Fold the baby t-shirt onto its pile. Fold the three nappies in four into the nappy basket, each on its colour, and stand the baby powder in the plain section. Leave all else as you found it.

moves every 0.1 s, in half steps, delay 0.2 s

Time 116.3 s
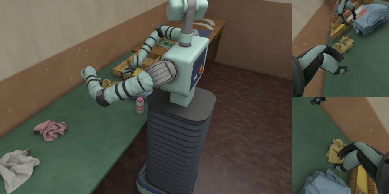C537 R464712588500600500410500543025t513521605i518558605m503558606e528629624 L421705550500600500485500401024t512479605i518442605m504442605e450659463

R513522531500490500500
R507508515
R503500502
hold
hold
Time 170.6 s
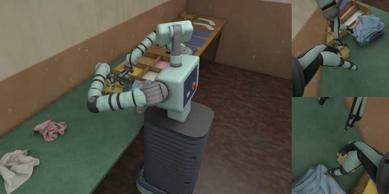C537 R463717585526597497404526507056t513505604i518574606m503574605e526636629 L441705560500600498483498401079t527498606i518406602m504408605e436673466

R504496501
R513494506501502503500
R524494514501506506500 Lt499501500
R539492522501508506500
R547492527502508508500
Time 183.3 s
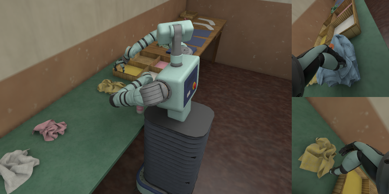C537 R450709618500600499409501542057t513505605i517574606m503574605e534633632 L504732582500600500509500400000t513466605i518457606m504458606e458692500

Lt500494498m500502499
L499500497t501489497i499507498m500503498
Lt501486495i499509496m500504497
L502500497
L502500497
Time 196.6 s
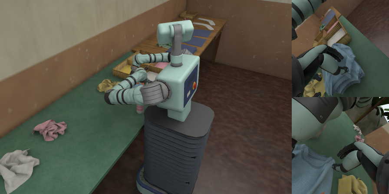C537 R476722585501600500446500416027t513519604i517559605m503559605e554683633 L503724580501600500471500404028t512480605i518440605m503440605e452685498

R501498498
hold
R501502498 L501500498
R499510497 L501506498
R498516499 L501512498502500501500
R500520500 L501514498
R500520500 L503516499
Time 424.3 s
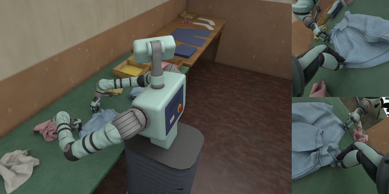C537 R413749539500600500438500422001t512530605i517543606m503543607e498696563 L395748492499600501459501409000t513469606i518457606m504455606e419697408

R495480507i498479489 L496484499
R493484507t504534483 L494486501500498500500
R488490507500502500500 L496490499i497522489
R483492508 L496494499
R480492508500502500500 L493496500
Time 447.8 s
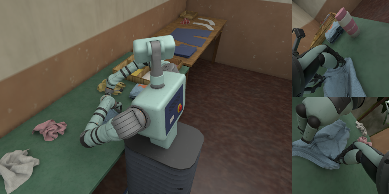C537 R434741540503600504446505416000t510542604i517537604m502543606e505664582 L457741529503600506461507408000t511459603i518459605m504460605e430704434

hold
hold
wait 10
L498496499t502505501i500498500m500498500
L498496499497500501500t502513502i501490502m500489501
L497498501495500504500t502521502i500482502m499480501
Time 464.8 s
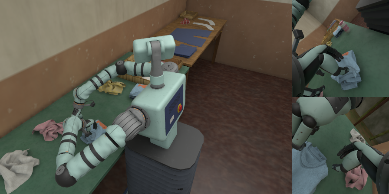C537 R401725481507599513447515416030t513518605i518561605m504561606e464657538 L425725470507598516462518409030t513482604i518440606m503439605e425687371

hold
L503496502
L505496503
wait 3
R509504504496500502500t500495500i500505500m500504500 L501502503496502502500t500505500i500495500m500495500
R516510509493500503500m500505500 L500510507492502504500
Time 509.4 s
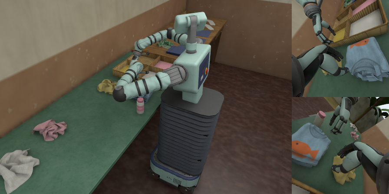C537 R478708622501600499443500418035t513516604i518563605m504563605e552651676 L481710584500600500526500403032t513483604i518439605m504438605e467671489

R500498560502524501500 L437500539501472503500
R499500550501520498500 L444512539501474503500
R499500543501518498500 L448522540502476501500
R497500539500516500500 L450534541502476501500
R495502533500514500500 L455540542501476503500
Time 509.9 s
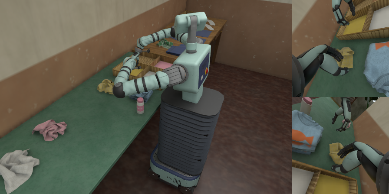C537 R478708639501600499426501433035t513516604i518563605m504563605e561649681 L463712595500600500550500414032t513483604i518439605m504438605e465673499

R497502522502512501500 L465536534501482503500
R498500513502508501500 L477526523501488503500
R499496504502504501500 L490512510
R501496498500502500500 L499502502502498501500
hold
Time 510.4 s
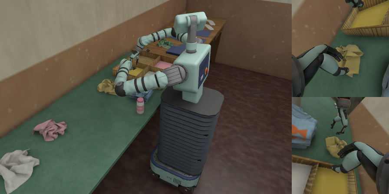C537 R477709647501600500419500442035t513516604i518563605m504563605e563649682 L452721604500600500564500423032t513483604i518439605m504438605e467679510

hold
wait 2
R499496497
L502496497
hold
hold
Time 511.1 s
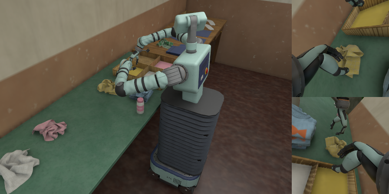C537 R476709646501600499418500442035t513516604i518563605m504563605e563649682 L452721604499600501564501423032t513483604i518439605m504438605e467679511

hold
L497508498500494500500t500498500i500501500
L493520495500488500500t500493500i500504500m500502500
L492532494500482500500t500498500i500501500m500501500
L489540495500478500500t500494499i500504499m500503499
L491544496500476500500t500503500i500498500m500500501
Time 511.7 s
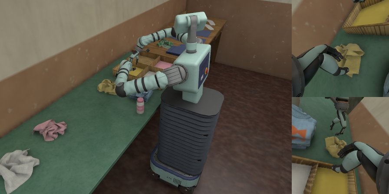C537 R476709646501600499418500442035t513516604i518563605m504563605e563649682 L451724604500600500568501426029t513481604i518440605m504439605e467680511

L492546497499478502500m500499500
L494544498499480502500
L497542498500482500500
L498542496502486501500
L499542497502490501500
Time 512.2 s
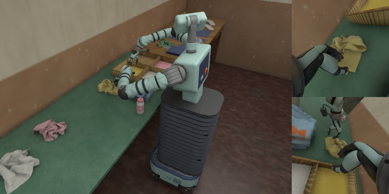C537 R476709646501600499418500442035t513516604i518563605m504563605e563649682 L448737603500600499581500442029t513481604i518440605m504439605e471688514

L501532498500492500500
L503522499500494500500
L501510498
hold
hold
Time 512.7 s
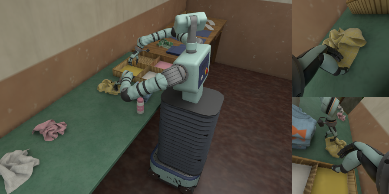C537 R476709646501600499418500442035t513516604i518563605m504563605e563649682 L448747603500600500587500450030t513482604i518439605m503439605e474693516

hold
L501500498
L501502498
L502502497
L502502497
L501502498
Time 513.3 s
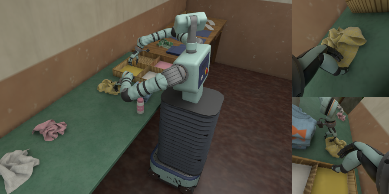C537 R476709646501600499418500442035t513516604i518563605m504563605e563649682 L448748603500600500587500450030t513482604i518439605m503439605e474694517

hold
L501500498
L501502498
L501504498
Lm500500501
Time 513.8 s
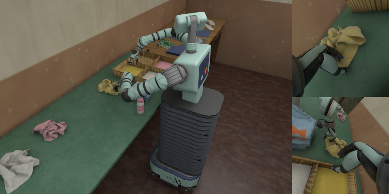C537 R476709646501600499418500442035t513516604i518563605m504563605e563649682 L448749603500600500587500450030t513482604i518439605m504439605e475694516

Li500500501m500500501
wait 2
Lt500496500i500504500m500505500
Li500505500
L502502497i500505500m500505500
Lt500497500i500505500m500505500
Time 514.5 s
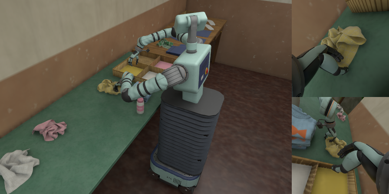C537 R477709646501600499418500442035t513516604i518563605m504563605e563649682 L448749603499600500587501450026t513480604i518441605m503442605e475694517

Lt500497500i500506500m500505500
Lt500497500i500506500m500505500
Lt500497500i500506500m500505500
Lt500496500i500506500m500505500
L502502497i500506500m500505500
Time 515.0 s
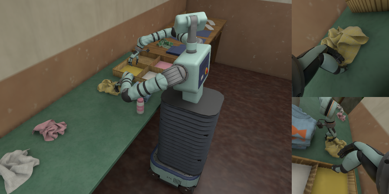C537 R477709646501600499418500442035t513516604i518563605m504563605e563649682 L448749603499600500587501450015t513476604i518448606m503449605e475694517

Lt500496500i500506500m500505500
Lt500496500i500507499m500505500
Lt499496500i500507499m500505500
Lt499496500i500506498m500505500
Lt500495500i500505499m500505500
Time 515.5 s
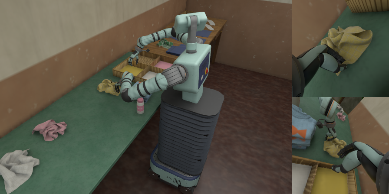C537 R476709646501600499418500442035t513516604i518563605m504563605e563649682 L448749603500600500587501450003t513471604i518456606m503456605e475694517

Lt500494500m500505500
Lt500496499i500501500m500501500
Lt500491497i499505498m500502498
Lt501487496i499509497m501504498
hold
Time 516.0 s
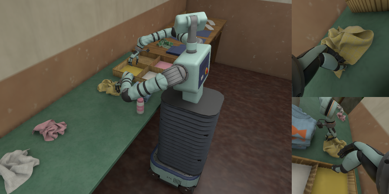C537 R477709646501600499418500442035t513516604i518563605m504563605e563649682 L448749603500600500587500450000t513470605i518458606m503460606e475694517

Lt501487496
Li498507497m500504498
hold
L501494498t501479492i497511495m500506497
L502490497t503470486i497518491m501509495
L505482496t504468484i497519490m501510494
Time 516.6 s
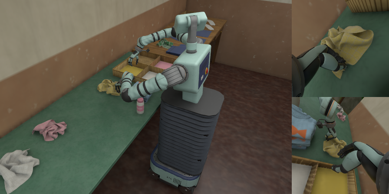C537 R477709646501600499418500442035t513516604i518563605m504563605e563649682 L448749603500600500587500450000t513470605i518460605m504461605e475694517

L505470496t504468484m501510494
L503464495i497519489
L505464493t505468484
L503466492500502500500
L502466489500504500500
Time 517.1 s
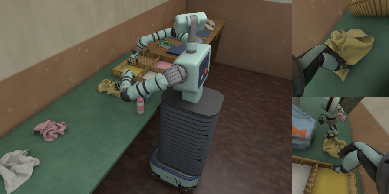C537 R476709646501600499418500442035t513516604i518563605m504563605e563649682 L448743602500600500587500450000t512469605i518461605m503462605e474693515

L502466487500504500500
L501468484500504500500
L501472484500504500500
L502478487500504500500
L501486491
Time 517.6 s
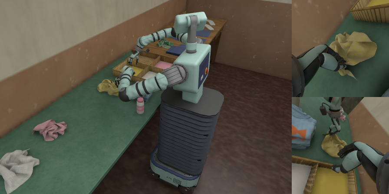C537 R476709646501600499418500442035t513516604i518563605m504563605e563649682 L449734599499600500585501447000t512469605i518460605m503462605e471689512

hold
L501496498
hold
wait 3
L497482505500502500500
L489464512500506500500
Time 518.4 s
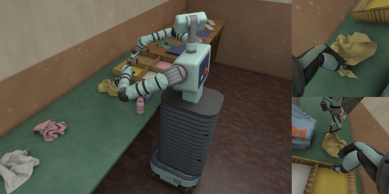C537 R476709646501600499418500442035t513516604i518563605m504563605e563649682 L449732598500600500584500446000t512469605i518460605m503462605e471688510

L483446518500508500500
L478436521500510500500e484458520
L481430521502512501500
L487428515502512501500
L491428506499510502500
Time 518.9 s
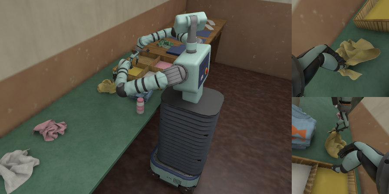C537 R476709646501600499418500442035t513516604i518563605m504563605e563649682 L444720603500600500580500440000t512469605i518460605m503462605e468682513

L494426501500510500500
L498424499500512500500
L501422498500512500500
L501422498500510500500
L501424498500510500500
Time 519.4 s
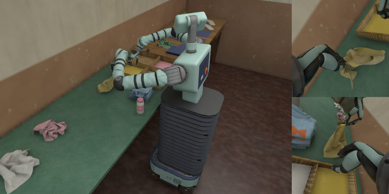C537 R476709646501600499418500442035t513516604i518563605m504563605e563649682 L442700605499600500573501432000t512469605i518460605m503462605e465671514

L503424499500512500500
L504426498500512500500
L502426497500510500500
L502424494500508500500
L501424488500508500500
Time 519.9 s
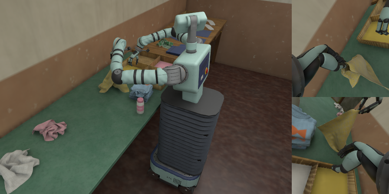C537 R476709646501600499418500442035t513516604i518563605m504563605e563649682 L442680605499600500566501425000t512469605i518461605m503462605e463660515

L500426483500506500500
L501428477500506500500
L503426471500506500500
L499428466500506500500
L498432464500506500500
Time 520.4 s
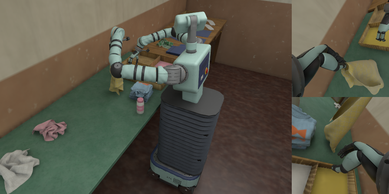C537 R476709646501600499418500442035t513516604i518563605m504563605e563649682 L442661601499600500560501420000t512469605i518461605m503462605e462648514

L500444471
L503462478500502500500
L502480487
hold
hold
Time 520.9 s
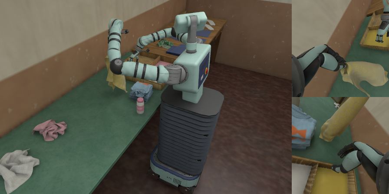C537 R476709646501600499418500442035t513516604i518563605m504563605e563649682 L442647593499600501557501418000t512468605i518461605m503462605e463639509

hold
hold
hold
hold
hold
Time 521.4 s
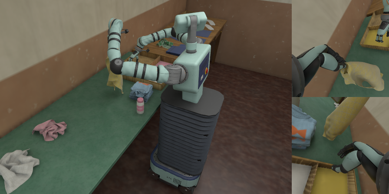C537 R476709646501600499418500442035t513516604i518563605m504563605e563649682 L442647593499600501557501418000t512468605i518461605m503462605e463639509

hold
hold
hold
hold
hold
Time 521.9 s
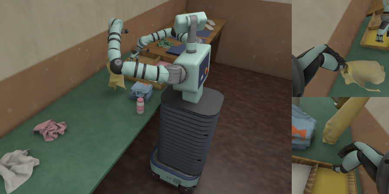C537 R476709646501600499418500442035t513516604i518563605m504563605e563649682 L442647593499600501557501418000t512468605i518461605m503462605e463639509

hold
hold
hold
hold
hold
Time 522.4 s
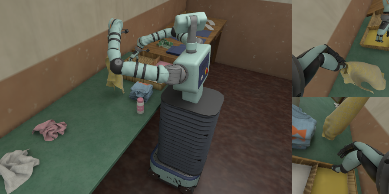C537 R476709646501600499418500442035t513516604i518563605m504563605e563649682 L442647593499600501557501418000t512468605i518461605m503462605e463639509

hold
hold
hold
hold
hold
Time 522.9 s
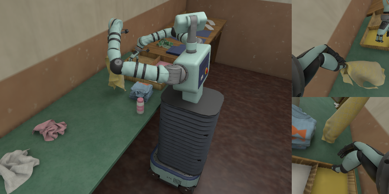C537 R476709646501600499418500442035t513516604i518563605m504563605e563649682 L442647593499600501557501418000t512468605i518461605m503462605e463639509

hold
hold
hold
hold
hold
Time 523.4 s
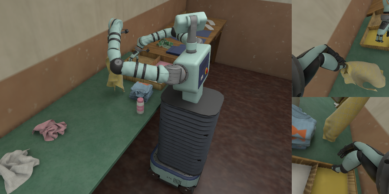C537 R476709646501600499418500442035t513516604i518563605m504563605e563649682 L442647593499600501557501418000t512468605i518461605m503462605e463639509

hold
hold
hold
hold
hold
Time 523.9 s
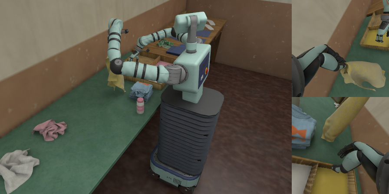C537 R476709646501600499418500442035t513516604i518563605m504563605e563649682 L442647593499600501557501418000t512468605i518461605m503462605e463639509

hold
hold
hold
hold
hold
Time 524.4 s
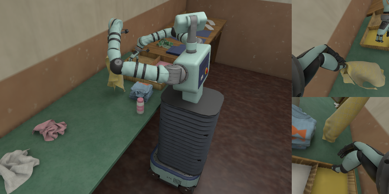C537 R476709646501600499418500442035t513516604i518563605m504563605e563649682 L442647593499600501557501418000t512468605i518461605m503462605e463639509

hold
hold
hold
hold
hold
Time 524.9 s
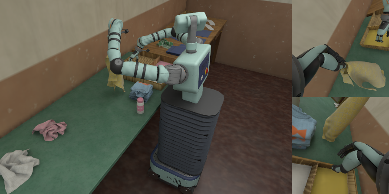C537 R476709646501600499418500442035t513516604i518563605m504563605e563649682 L442647593499600501557501418000t512468605i518461605m503462605e463639509

hold
hold
hold
hold
hold
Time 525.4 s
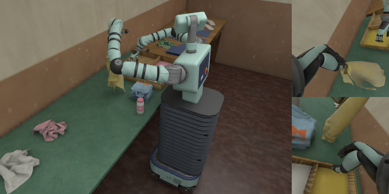C537 R476709646501600499418500442035t513516604i518563605m504563605e563649682 L442647593499600501557501418000t512468605i518461605m503462605e463639509

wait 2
B500502500
B499509500
B499517500
B499526499
B498534499
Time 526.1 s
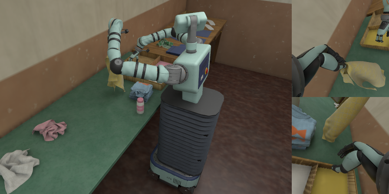C537 R476709646501600499418500442035t513516604i518563605m504563605e562649680 L442647593499600500557501418000t512468605i518461605m503462605e462639508

B497541499
L502496494 B497548499
B496554499
B496559499
B496563499
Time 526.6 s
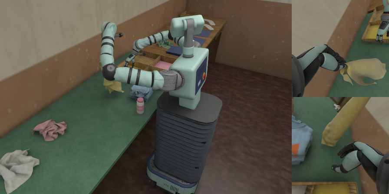C537 R468709627501600499418500442035t513516604i518563605m504563605e554649662 L433647574499600501557501418000t512468605i518461605m503462605e454639490

B496566499
B496569499
B496570498
B496569498
B495568499
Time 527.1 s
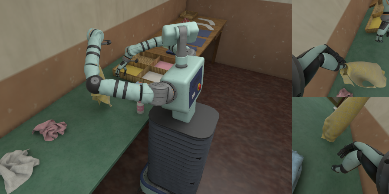C537 R454709596501600499418500443035t513516604i518563605m504563605e540649630 L419647543499600501557501418000t512468605i518461605m503462605e439639459

B495565499
B496562499
B497558499
B497552499
B497546499
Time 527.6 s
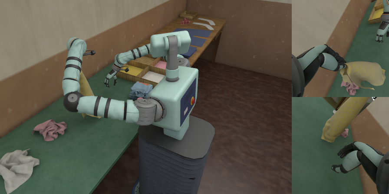C537 R439709562501600500418501443035t513516604i518563605m504563605e526649597 L404646510499600501556501417000t512468605i518461605m503462605e424639426

B497539499
B498531499
B499523499
B499515500
B499507500
